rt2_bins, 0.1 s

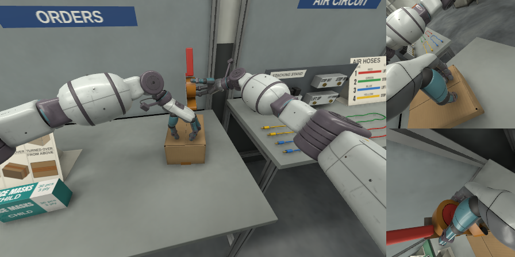R 1043 -2 238, -3 100 0, 67 2 -74, 107, tips 21 -11 153, 29 120 156, 5 113 155. L 729 38 145, -1 1 -100, 2 100 1, 40, tips 21 -28 153, 30 -88 154, 6 -89 154. Base. Head 0 38. Camera 237 0 569, 79 0 -61, 0 -100 0

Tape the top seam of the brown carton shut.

0 132 132 117 128 129 128 57 128 128 128 128 128 128 128 128 128 128 128 128 128 128 128 159 128 128 128 128 128 128 128 128 128 128 128 128 128 128
